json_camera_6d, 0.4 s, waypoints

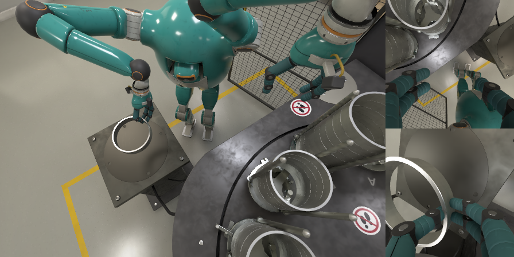R -211 -40 769, -14 65 75, 53 -58 61, 0, tips 0 -10 145, 12 7 146, -12 8 146. L 217 -86 403, 1 40 92, -99 -11 6, 67, tips 0 47 146, 12 -37 147, -12 -37 147. Camera 853, -6 -39 -92
{"right": {"position": [-0.211, -0.040, 0.769], "rotation": [-0.834, -0.485, 0.263, 0.533, -0.584, 0.613], "gripper": 0.000, "thumb": [0.000, -0.010, 0.145], "index": [0.012, 0.007, 0.146], "middle": [-0.012, 0.008, 0.146]}, "left": {"position": [0.217, -0.086, 0.403], "rotation": [-0.126, 0.909, -0.398, -0.992, -0.111, 0.062], "gripper": 0.067, "thumb": [0.000, 0.047, 0.146], "index": [0.012, -0.037, 0.147], "middle": [-0.012, -0.037, 0.147]}}

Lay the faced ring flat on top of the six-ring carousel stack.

{"right": {"position": [-0.173, -0.050, 0.717], "rotation": [-0.959, -0.233, 0.161, 0.280, -0.684, 0.673], "gripper": 0.000, "thumb": [0.000, 0.014, 0.131], "index": [0.012, -0.012, 0.136], "middle": [-0.012, -0.011, 0.137]}, "left": {"position": [0.196, -0.076, 0.406], "rotation": [0.044, 0.906, -0.421, -0.997, 0.013, -0.076], "gripper": 0.038, "thumb": [0.000, 0.031, 0.146], "index": [0.012, -0.024, 0.147], "middle": [-0.012, -0.024, 0.147]}}
